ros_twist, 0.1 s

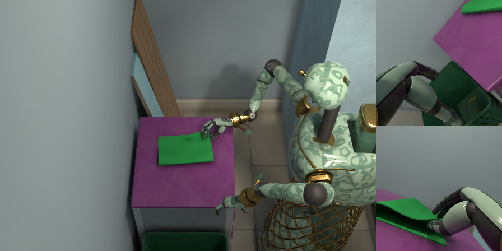R 458 -169 787, 63 47 -61, 73 -9 68, 12, tips 13 28 104, 18 52 105, 3 52 105. L 374 190 827, 0 0 -100, -100 0 0, 81, tips 13 10 103, 18 -89 104, 3 -90 105. Camera 472 1036 2456, 3 -60 -80, -100 -2 -2

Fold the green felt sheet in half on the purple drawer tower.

right_twist: {linear: {x: 0.000, y: 0.000, z: 0.000}, angular: {x: 0.00, y: 0.00, z: 0.00}}
right_gripper: {position: 0.017}
right_thumb: {thumb_x: 0.000, thumb_y: 0.000, thumb_z: 0.000}
right_index: {index_x: 0.000, index_y: 0.000, index_z: 0.000}
right_middle: {middle_x: -0.003, middle_y: -0.013, middle_z: -0.002}
left_twist: {linear: {x: 0.000, y: 0.000, z: 0.000}, angular: {x: 0.00, y: 0.00, z: 0.00}}
left_gripper: {position: 0.081}
left_thumb: {thumb_x: 0.000, thumb_y: 0.000, thumb_z: 0.000}
left_index: {index_x: 0.000, index_y: 0.000, index_z: 0.000}
left_middle: {middle_x: 0.000, middle_y: 0.000, middle_z: 0.000}
